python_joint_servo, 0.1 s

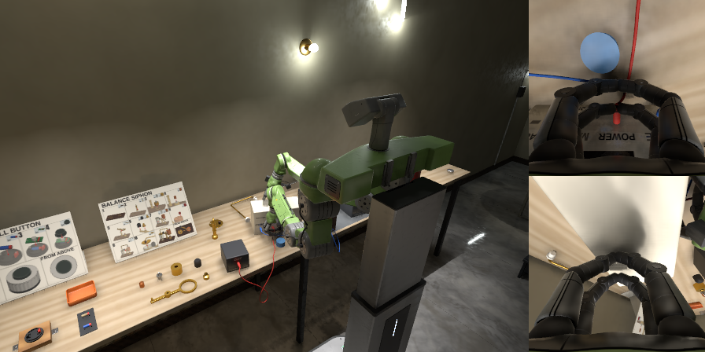R joints -17 31 39 39 154 111 24, 670 34 170, 24 25 -94, -75 66 -2, 0, tips 17 -5 146, 18 4 145, -18 6 146, -18 -3 146. L joints -15 -1 54 48 41 -120 -55, 535 73 35, 5 -2 -100, 37 93 0, 0, tips 19 6 130, 18 -4 130, -18 -8 129, -18 9 130. Torso joints 741. Base. Camera -626 841 1085, 76 -46 -45, -52 -85 -1
right.servo_j([-0.305, 0.539, 0.687, 0.676, 2.685, 1.932, 0.421])
right.gripper.move(0.000)
right.move_thumb(0.017, -0.005, 0.146)
right.move_index(0.018, 0.004, 0.145)
right.move_middle(-0.018, 0.006, 0.146)
right.move_ring(-0.018, -0.003, 0.146)
left.servo_j([-0.267, -0.015, 0.935, 0.834, 0.719, -2.100, -0.967])
left.gripper.move(0.000)
left.move_thumb(0.019, 0.006, 0.130)
left.move_index(0.018, -0.004, 0.130)
left.move_middle(-0.018, -0.008, 0.129)
left.move_ring(-0.018, 0.009, 0.130)
torso.move(0.741)
base.move(0.000, 0.000, 0.000)

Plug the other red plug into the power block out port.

right.servo_j([-0.302, 0.535, 0.659, 0.672, 2.711, 1.902, 0.435])
right.move_thumb(0.018, 0.018, 0.132)
right.move_index(0.018, -0.029, 0.124)
right.move_middle(-0.018, -0.024, 0.125)
right.move_ring(-0.018, 0.028, 0.125)
left.servo_j([-0.262, 0.008, 0.924, 0.823, 0.717, -2.091, -0.976])
left.move_thumb(0.019, -0.008, 0.120)
left.move_index(0.018, 0.017, 0.114)
left.move_middle(-0.018, 0.010, 0.116)
left.move_ring(-0.018, -0.010, 0.117)
